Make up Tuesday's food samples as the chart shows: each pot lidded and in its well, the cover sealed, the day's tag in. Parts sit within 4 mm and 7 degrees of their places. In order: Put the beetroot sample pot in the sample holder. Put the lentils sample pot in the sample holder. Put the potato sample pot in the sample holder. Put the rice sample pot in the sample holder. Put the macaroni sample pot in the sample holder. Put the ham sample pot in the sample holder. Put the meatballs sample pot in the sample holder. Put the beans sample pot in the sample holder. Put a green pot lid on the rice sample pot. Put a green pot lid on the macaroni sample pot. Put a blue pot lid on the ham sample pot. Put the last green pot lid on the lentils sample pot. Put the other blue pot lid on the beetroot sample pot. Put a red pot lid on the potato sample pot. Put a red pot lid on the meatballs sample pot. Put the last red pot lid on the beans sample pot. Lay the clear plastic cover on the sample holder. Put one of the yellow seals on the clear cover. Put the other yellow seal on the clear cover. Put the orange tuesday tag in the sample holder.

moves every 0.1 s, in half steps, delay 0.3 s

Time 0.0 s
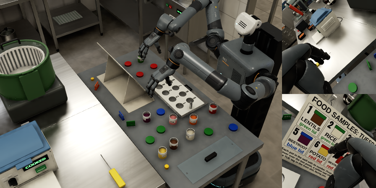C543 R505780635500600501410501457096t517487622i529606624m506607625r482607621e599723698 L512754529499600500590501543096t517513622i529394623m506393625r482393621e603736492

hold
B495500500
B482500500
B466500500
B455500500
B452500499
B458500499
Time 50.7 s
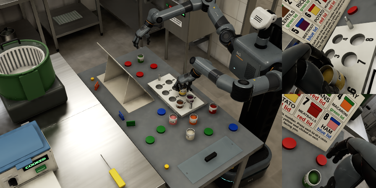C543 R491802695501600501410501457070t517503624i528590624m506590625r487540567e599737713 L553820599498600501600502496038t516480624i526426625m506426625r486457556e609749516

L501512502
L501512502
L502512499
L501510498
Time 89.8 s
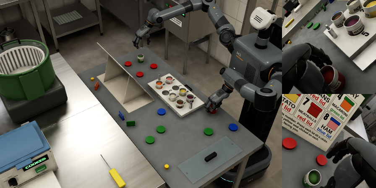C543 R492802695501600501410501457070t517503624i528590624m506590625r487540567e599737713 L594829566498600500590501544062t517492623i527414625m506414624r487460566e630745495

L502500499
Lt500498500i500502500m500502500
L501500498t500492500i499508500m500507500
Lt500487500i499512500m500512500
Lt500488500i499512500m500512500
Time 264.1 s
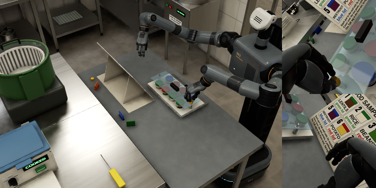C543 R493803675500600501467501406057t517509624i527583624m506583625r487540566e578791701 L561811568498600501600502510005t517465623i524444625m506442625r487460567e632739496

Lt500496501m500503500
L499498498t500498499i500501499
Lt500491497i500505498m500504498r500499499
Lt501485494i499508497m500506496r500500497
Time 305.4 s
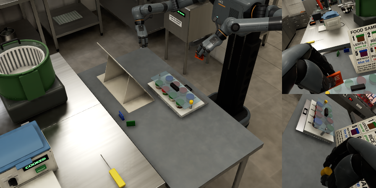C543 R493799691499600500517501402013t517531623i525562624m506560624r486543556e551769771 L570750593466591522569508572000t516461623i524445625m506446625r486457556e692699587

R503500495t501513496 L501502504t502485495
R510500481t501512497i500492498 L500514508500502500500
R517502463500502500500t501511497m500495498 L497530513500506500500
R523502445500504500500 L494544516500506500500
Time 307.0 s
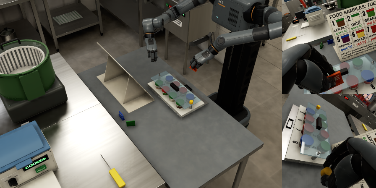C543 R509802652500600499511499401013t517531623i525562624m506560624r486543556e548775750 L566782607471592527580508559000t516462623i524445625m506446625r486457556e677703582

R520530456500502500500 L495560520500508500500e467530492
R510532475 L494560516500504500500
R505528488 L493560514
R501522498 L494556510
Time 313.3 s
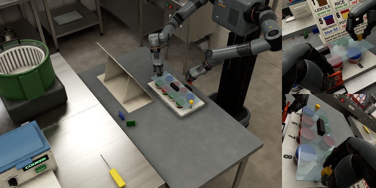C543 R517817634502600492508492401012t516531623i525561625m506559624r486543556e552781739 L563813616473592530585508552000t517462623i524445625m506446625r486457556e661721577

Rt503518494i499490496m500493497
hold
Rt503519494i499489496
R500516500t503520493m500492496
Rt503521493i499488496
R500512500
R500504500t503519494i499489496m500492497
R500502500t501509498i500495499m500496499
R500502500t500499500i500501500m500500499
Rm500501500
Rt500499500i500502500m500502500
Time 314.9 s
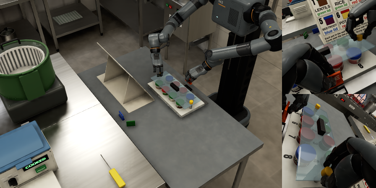C543 R517817634502600493508493401016t516530623i525564624m506561624r486543556e552781739 L563814616473592530585508552000t517462623i524445625m506446625r486457556e661721577

Rt501496500i500504500r500499506
Rt500501500r500500505
Rm500502500
R500498500
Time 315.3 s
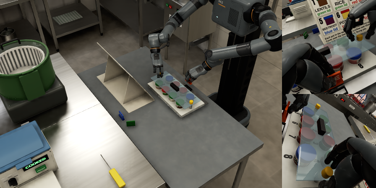C543 R517817634502600493508493401039t517517623i526573624m506573624r487540562e552781739 L563814616473592530585508552000t517462623i524445625m506446625r486457556e661721577

R500496500
R502482499
R502462499m500499500
R499446513500498500500
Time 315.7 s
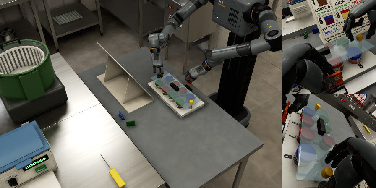C543 R517817634502600493508493401041t517518623i526575624m506575624r487540566e552781739 L563814616473592530585508552000t517462623i524445625m506446625r486457556e661721577

R495440530502496499500
R491452552502492501500
R486470572505490503500 Lt501485495i499509497m500507497
R484484583506488500500
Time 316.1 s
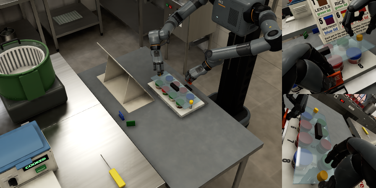C543 R517810635502600493508493401041t517518623i526575624m506575624r487540566e551779740 L563814615473592530585508552000t517462623i524445625m506446625r486457556e661721577

R482488583506486500500
R483490579506486500500
R483488570506488500500
R488490557504492501500
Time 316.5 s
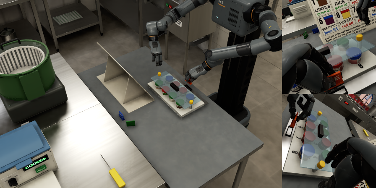C543 R515802648501600496515496401040t517518623i526575624m506575624r487540566e549776749 L563814616473592530585508552000t516462624i524445625m506446625r486457556e661721577

R493494545504494501500
R497498528
R499498511502498499500
hold
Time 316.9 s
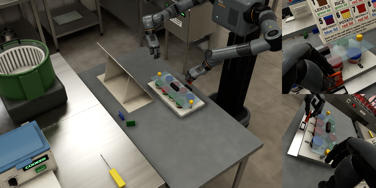C543 R511800663499600499523499403040t517518623i526575624m506575624r487540566e549773759 L563814616473592530585508552000t516462624i524445625m506446625r486457556e661721577

hold
L502510501501498502500
L504518501499496502500
L504526501
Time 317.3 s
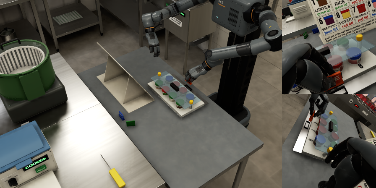C543 R511799667499600501525501403040t517518623i526575624m506575624r487540566e549772761 L563814616473592530585508552000t516462624i524445625m506446625r486457556e661721577

L502530501
L501528502
L499524502
L500518500
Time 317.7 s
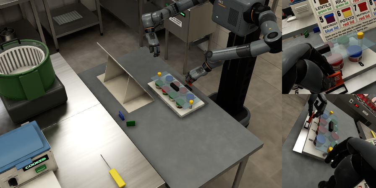C543 R511799667499600501525501403040t517518623i526575624m506575624r487540566e549772761 L563817616472592529584509553000t516462624i524445625m506446625r486457556e661724577

L500512500
L500506500t503484494
L500504500
hold
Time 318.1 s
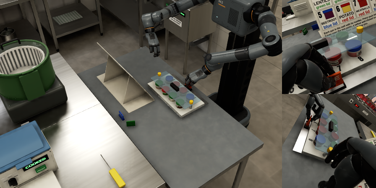C543 R511799667499600501525501403040t517518623i526575624m506575624r487540566e549772761 L563822616472592529584509553000t516462624i524445625m506446625r486457556e660728577

hold
hold
R500500500 L500502500
L500504500
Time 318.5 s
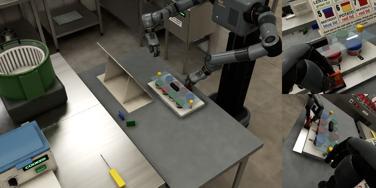C543 R511799667499600501525501403040t517518623i526575624m506575624r487540566e549772761 L563823616472592529584509553000t516461624i524445625m506446625r486457556e660729577

L502506499
L502506499
L500506500
L500506500
L500506500
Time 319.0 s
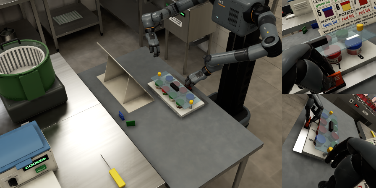C543 R511799667500600501525501403040t517518623i526575624m506575624r487540566e549772761 L563824616472592529584509553000t516461624i524445625m506446625r486457556e660730577

L500506500
L500506500
L500504500
L500504500
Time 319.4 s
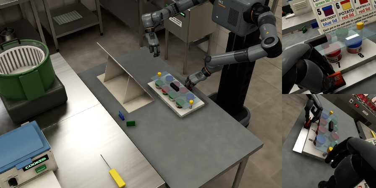C543 R511799667499600501525501403040t517518623i526575624m506575624r487540566e549772761 L563826616472592529584509553000t516461623i524445625m506446625r486457556e659731577

L501504502
hold
L501504502
L500504500
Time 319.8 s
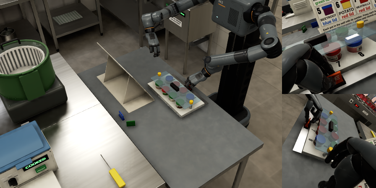C543 R511799667499600501525501403040t517518623i526575624m506575624r487540566e549772761 L563827616472592529584509553000t517461623i524445625m506446625r486457556e659732577

L500500500
hold
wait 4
Lt502488496i500507497m500506497
Lt501495499i500503499m500502499
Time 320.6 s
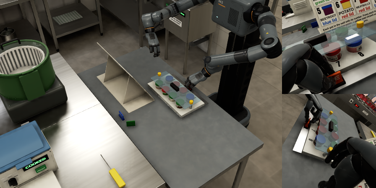C543 R511799667499600501525501403040t517518623i526575624m506575624r487540566e549772761 L563827616472592529584509553000t517462624i524445625m506446625r486457556e659732577

Lt500501500i500499500m500499500
Lt500501500i500499500
Lt500502500i500498500m500498500
Lt500502500i500498500m500498500
Lt500505500i501495500m500494500r500500501
Lt500505500i501495500m500494500r500501505
Lt500503500r500503506
Lm500496500r500502507
Lr500501505
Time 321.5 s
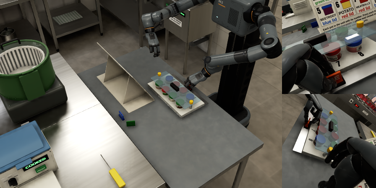C543 R511799667499600501525501403040t517518623i526575624m506575624r487540566e549772761 L563827616472592529584509553009t516466624i525440625m506441625r486457557e659732577

Lr500500504
Lm500496501
hold
L499496498m500495502r500500501
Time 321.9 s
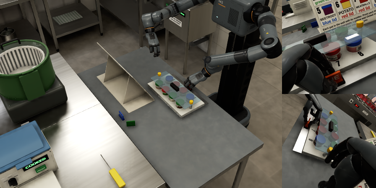C543 R511799667499600501525501403040t517518623i526575624m506575624r487540566e549772761 L563827616472592529584509553013t516468624i525438625m506440624r487459565e659732577

hold
L500496500
L501492502m500497501
L501482502
L502468501m500502500
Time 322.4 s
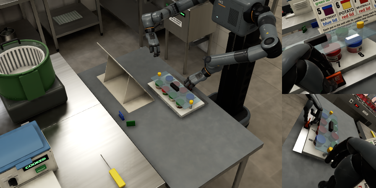C543 R511799667499600501525501403040t517518623i526575624m506575624r487540566e549772761 L563826616472592529584509553014t516468624i525438625m506437625r487460567e659732577

L502458501m500503499
L504454499
L507452496t500502500i500499500m500500499
L519448487502498499500t500507500i501493500m500494500
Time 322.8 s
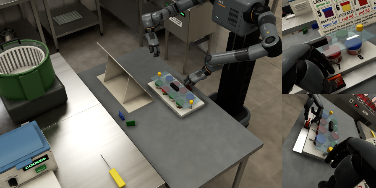C543 R511799667500600501525501403040t517518623i526575624m506575624r487540566e549772761 L563823616472592529584509553015t516468624i525438625m506435626r487459567e660729577

L532442473t500513500i501488500m500488500
L542442462500496500500t500516500i502484500m500484500
L549444456500494500500t500517500i502483500m500483500
L553448455500494500500
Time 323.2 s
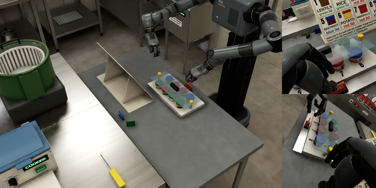C543 R511799667500600501525501403040t517518623i526575624m506575624r487540566e549772761 L565812615472592529584509554018t516470624i525436625m506436625r487459567e665721577

L548448455500494500500
L543452460502496499500
L537458466502496499500
L529468470500496500500
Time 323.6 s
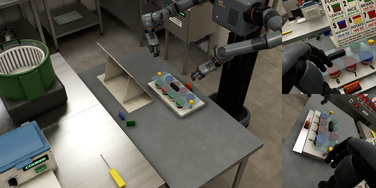C543 R511799667500600501525501403040t517518623i526575624m506575624r487540566e549772761 L575800606470592527581509557055t516489624i527417625m506417625r487459567e681711580

L523478478
L513488488
hold
hold
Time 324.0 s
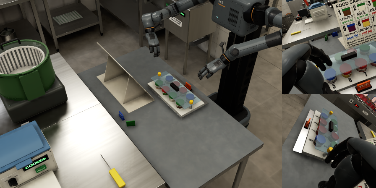C543 R511799667500600501525501403040t517518623i526575624m506575624r487540566e549772761 L583791598469591526579509560060t516491624i527415625m506415625r487459567e695707586

hold
L500500500
hold
hold
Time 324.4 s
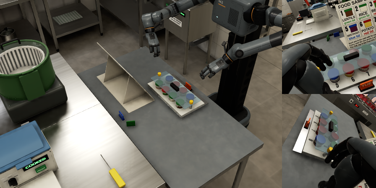C543 R511799667500600501525501403040t517518623i526575624m506575624r487540566e549772761 L585789596469591526579509560060t516491624i527415625m506415625r487459567e698707587

hold
hold
hold
hold
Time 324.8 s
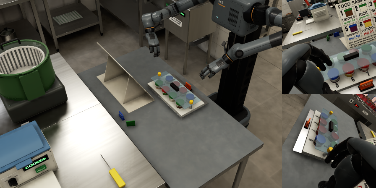C543 R511799667499600501525501403040t517518623i526575624m506575624r487540566e549772761 L585789596469591526579509560060t516491624i527415625m506415625r487459567e698707587

hold
hold
hold
hold
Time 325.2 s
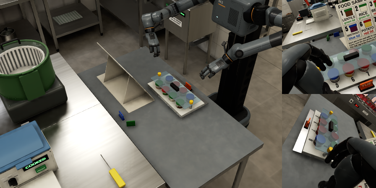C543 R511799667499600501525501403040t517518623i526575624m506575624r487540566e549772761 L585789596469591526579509560060t516491624i527415625m506415625r487459567e698707587

done
